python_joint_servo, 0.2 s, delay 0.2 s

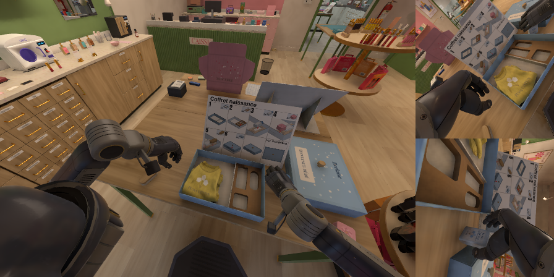R joints 81 54 -125 128 -9 -62 10, 424 -206 68, 51 -49 -71, 69 73 0, 64, tips 19 7 125, 21 87 126, 4 86 126, -12 93 118, -25 80 104. L joints 81 60 -67 138 70 -92 18, 340 209 193, 0 0 -100, -90 44 0, 15, tips 15 -32 125, 21 -62 125, 4 -62 126, -13 -62 122, -28 -64 109. Torso joints 577. Base. Head 14 48. Camera 109 20 617, 65 17 -74, 25 -97 0
right.servo_j([1.415, 0.944, -2.180, 2.239, -0.153, -1.082, 0.170])
right.gripper.move(0.064)
right.move_thumb(0.019, 0.007, 0.125)
right.move_index(0.021, 0.087, 0.126)
right.move_middle(0.004, 0.086, 0.126)
right.move_ring(-0.012, 0.093, 0.118)
right.move_little(-0.025, 0.080, 0.104)
left.servo_j([1.418, 1.040, -1.174, 2.417, 1.225, -1.606, 0.318])
left.gripper.move(0.015)
left.move_thumb(0.015, -0.032, 0.125)
left.move_index(0.021, -0.062, 0.125)
left.move_middle(0.004, -0.062, 0.126)
left.move_ring(-0.013, -0.062, 0.122)
left.move_little(-0.028, -0.064, 0.109)
torso.move(0.577)
base.move(0.000, 0.000, 0.000)
head.move(0.251, 0.830)

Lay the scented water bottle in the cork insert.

right.servo_j([1.415, 0.950, -2.172, 2.216, -0.138, -1.058, 0.170])
right.move_thumb(0.018, 0.008, 0.124)
right.move_ring(-0.012, 0.095, 0.119)
right.move_little(-0.025, 0.081, 0.104)
left.move_index(0.021, -0.061, 0.126)
left.move_middle(0.004, -0.061, 0.126)
